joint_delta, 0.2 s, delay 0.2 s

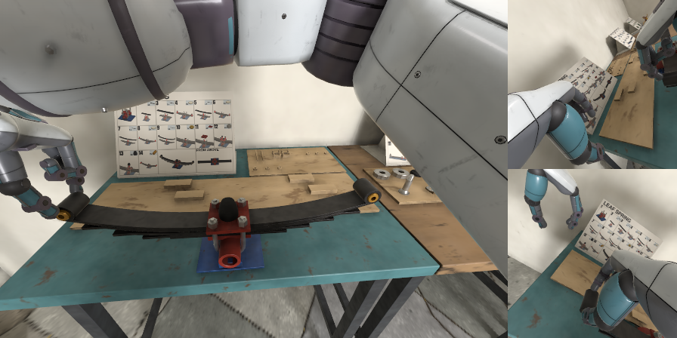R joints 152 -4 -90 102 78 -94 107, 569 315 167, 0 1 -100, 100 -2 0, 24, tips 21 27 153, 22 86 155, 9 56 79. L joints -23 97 73 94 128 -63 -43, 710 493 187, 17 -20 -97, -63 73 -26, 57, tips 21 -19 153, 30 -97 155, 6 -96 155. Torso joints 267. Base. Head -4 31. Camera 270 -7 389, 86 -6 -51, -7 -100 0

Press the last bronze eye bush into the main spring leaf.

R493499491509496501508484t503533491i505469490m500499501 L499501500498501500499499t500500500i500500500m500500500 B500500500
